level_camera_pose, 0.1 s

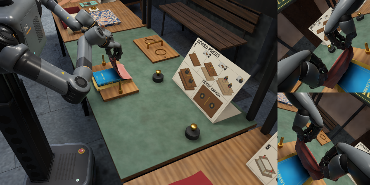R -147 696 1125, 4 100 5, 69 -7 72, 0, tips 16 44 121, 24 55 124, 6 56 124, -13 51 121. L -194 697 1235, 6 100 0, -100 6 -3, 0, tips 17 -45 120, 24 -58 124, 6 -55 123, -13 -52 121. Base. Camera 899, 0 65 76, 100 1 0
R463674531504600505569493572000t500500500i500500500m500500500r500500500 L451674559506600500400506497000t500500500i500500500m500500500r500500500 B500500500

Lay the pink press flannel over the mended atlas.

R460677530505600507569492572000t506527485i498481491m500492496 L448677557508600500400508496000t505475486i499518492m500508496
